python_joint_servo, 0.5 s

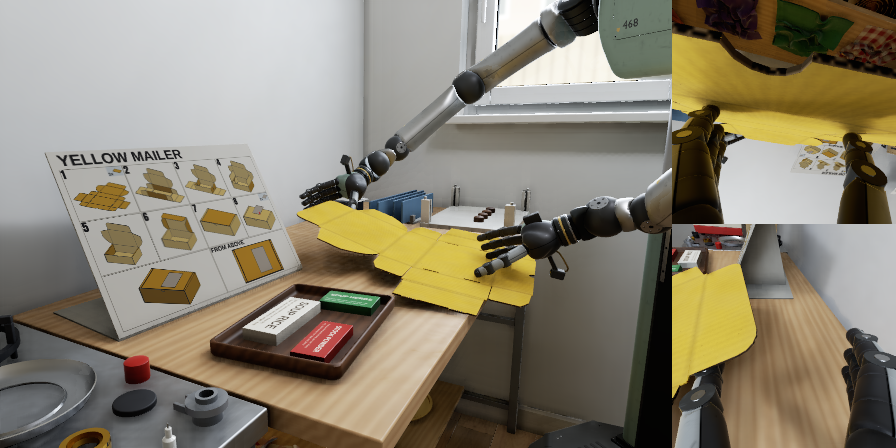R joints 38 54 -73 54 5 24 147, 692 -452 926, 81 37 -46, 49 -86 16, 126, tips 0 -76 145, 23 74 147, 0 74 147, -23 74 147. L joints 47 24 -123 87 40 -24 -23, 476 -57 870, 64 -63 -44, 66 74 -11, 126, tips 0 76 145, 23 -75 146, 0 -74 147, -23 -74 147. Torso joints 916. Base. Camera 1101 731 1138, -34 -92 -20, -94 35 -1
right.servo_j([0.670, 0.938, -1.281, 0.938, 0.079, 0.419, 2.572])
right.gripper.move(0.126)
right.move_thumb(0.000, -0.076, 0.145)
right.move_index(0.023, 0.074, 0.147)
right.move_middle(0.000, 0.074, 0.147)
right.move_ring(-0.023, 0.074, 0.147)
left.servo_j([0.821, 0.423, -2.154, 1.520, 0.697, -0.416, -0.406])
left.gripper.move(0.126)
left.move_thumb(0.000, 0.076, 0.145)
left.move_index(0.023, -0.075, 0.146)
left.move_middle(0.000, -0.074, 0.147)
left.move_ring(-0.023, -0.074, 0.147)
torso.move(0.916)
base.move(0.000, 0.000, 0.000)

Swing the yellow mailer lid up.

right.servo_j([0.672, 0.935, -1.281, 0.932, 0.077, 0.422, 2.573])
right.move_thumb(0.000, -0.076, 0.146)
left.servo_j([0.800, 0.405, -2.152, 1.476, 0.698, -0.403, -0.405])
left.move_index(0.023, -0.072, 0.147)
